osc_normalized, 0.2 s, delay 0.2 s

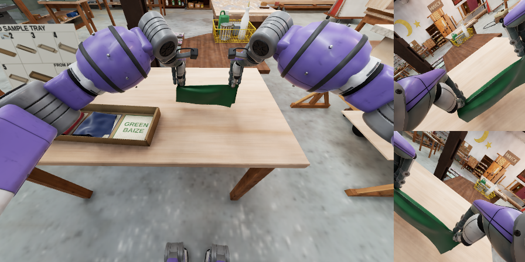R 652 -118 985, 7 2 -100, 99 13 7, 0, tips 14 35 125, 22 49 125, 3 49 126, -13 47 121. L 644 84 984, 7 -2 -100, -100 4 -7, 0, tips 15 -42 123, 22 -50 125, 2 -47 125, -13 -47 122. Base. Camera 171 3 1274, 62 3 -78, 4 -100 0

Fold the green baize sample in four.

[0.000, 0.000, 0.000, 0.000, 0.000, 0.000, 1.00, 0.000, 0.000, 0.000, 0.000, 0.000, 0.000, 0.000, 0.000, 0.000, 0.000, 0.000, 0.000, 0.000, 0.000, 0.000, 0.000, -0.007, 0.001, 1.00, 0.000, 0.000, 0.000, 0.000, 0.000, 0.000, 0.000, 0.000, 0.000, 0.000, 0.000, 0.000, 0.000, 0.000, 0.000]
